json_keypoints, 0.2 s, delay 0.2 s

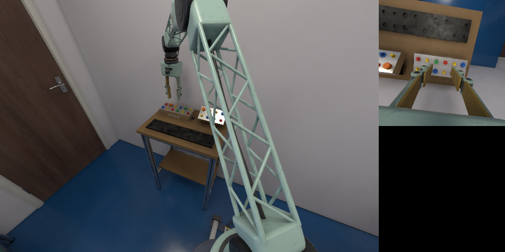R 968 -47 1054, 2 0 -100, 70 71 1, 65. Base. Head -21 39. Camera 60 179 1523, 72 -28 -63, -36 -93 0
{"arm": {"points": [966.1, -47.2, 1173.7, 938.5, -77.1, 1053.2, 998.2, -17.0, 1054.3]}, "base": [0.0, 0.0, 0.000], "head": [-0.367, 0.682]}

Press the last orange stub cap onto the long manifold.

{"arm": {"points": [892.2, -58.6, 1191.4, 859.0, -92.4, 1071.3, 926.2, -24.7, 1071.5]}, "base": [0.0, -0.1, 0.000], "head": [-0.365, 0.683]}
